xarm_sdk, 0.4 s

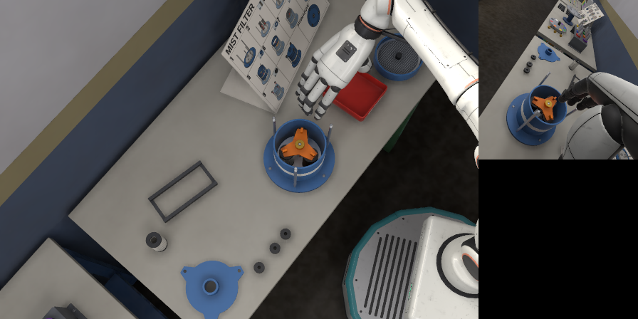R 503 -290 1107, 0 -1 -100, 54 84 -1, 136, tips 19 -27 170, 31 150 176, 6 159 176, -19 158 171, -39 152 143. Camera 474 298 2308, 18 -27 -95, -95 -29 -9
arm.set_servo_cartesian([502.7, -290.2, 1107.4, -179.6, 0.4, 147.1])
arm.set_gripper_position(850)
arm.move_thumb(18.6, -27.5, 169.8)
arm.move_index(30.7, 149.7, 175.7)
arm.move_middle(5.8, 159.2, 176.4)
arm.move_ring(-18.7, 158.0, 170.5)
arm.move_little(-38.7, 151.6, 142.7)

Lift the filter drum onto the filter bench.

arm.set_servo_cartesian([535.4, -227.5, 1102.5, -180.1, -0.1, 157.8])
arm.move_little(-38.4, 151.9, 143.2)
